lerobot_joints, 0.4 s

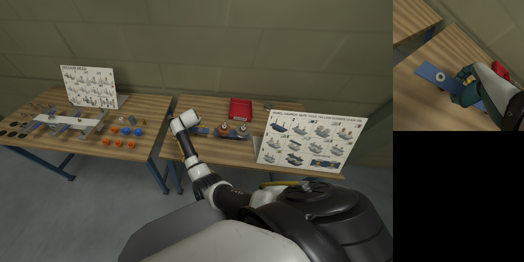R joints 25 -10 77 -29 -71 33, 577 -204 65, 0 0 -100, 87 -49 0, 35, tips 15 21 124, 24 70 125, 6 70 125, -10 42 56, -22 42 51. Torso joints 443. Base. Head -22 50. Camera 65 -32 692, 59 -24 -77, -37 -93 0
{"j1.pos": 25.5, "j2.pos": -10.1, "j3.pos": 76.9, "j4.pos": -29.0, "j5.pos": -70.8, "j6.pos": 33.0, "grip.pos": 36, "thumb_x.pos": 15.1, "thumb_y.pos": 20.7, "thumb_z.pos": 124.4, "index_x.pos": 23.7, "index_y.pos": 70.2, "index_z.pos": 125.5, "middle_x.pos": 6.1, "middle_y.pos": 70.4, "middle_z.pos": 125.1, "ring_x.pos": -10.4, "ring_y.pos": 42.5, "ring_z.pos": 56.1, "little_x.pos": -21.8, "little_y.pos": 41.6, "little_z.pos": 51.2, "t1.pos": 443.3, "forward.pos": 0.0, "left.pos": 0.0, "turn_left.pos": 0.0, "pan.pos": -22.0, "tilt.pos": 50.0}

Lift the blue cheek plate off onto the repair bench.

{"j1.pos": 24.8, "j2.pos": -9.6, "j3.pos": 72.8, "j4.pos": -29.4, "j5.pos": -66.4, "j6.pos": 35.3, "grip.pos": 21, "thumb_x.pos": 16.8, "thumb_y.pos": 41.8, "thumb_z.pos": 119.3, "index_x.pos": 22.5, "index_y.pos": 58.9, "index_z.pos": 122.6, "middle_x.pos": 6.2, "middle_y.pos": 61.7, "middle_z.pos": 122.3, "ring_x.pos": -10.6, "ring_y.pos": 42.7, "ring_z.pos": 55.7, "little_x.pos": -21.1, "little_y.pos": 40.7, "little_z.pos": 51.8, "t1.pos": 443.4, "forward.pos": 0.1, "left.pos": -0.2, "turn_left.pos": 0.0, "pan.pos": -22.0, "tilt.pos": 50.0}
